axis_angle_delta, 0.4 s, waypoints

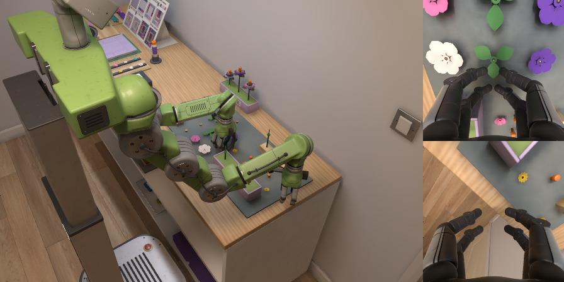R 547 -358 85, 0 0 -100, 72 69 0, 40, tips 18 -28 147, 18 28 146, -18 28 147, -18 -28 146. L 543 25 25, 0 0 -100, 100 -2 0, 19, tips 18 17 147, 18 -18 146, -18 -9 147, -18 10 147. Base. Camera -178 -898 1180, 42 59 -69, 82 -57 0

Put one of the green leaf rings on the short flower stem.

right gripper: 4.0; thumb: 0.0 0.1 0.0; index: 0.0 0.0 0.0; middle: 0.0 0.0 0.0; ring: 0.0 0.0 0.0
left position: 0.0 0.0 0.2; gripper: 1.1; thumb: 0.0 -0.4 -0.1; index: 0.0 0.5 -0.1; middle: 0.0 0.8 -0.3; ring: 0.0 -0.6 -0.2
base: 0.0 0.0 0.0
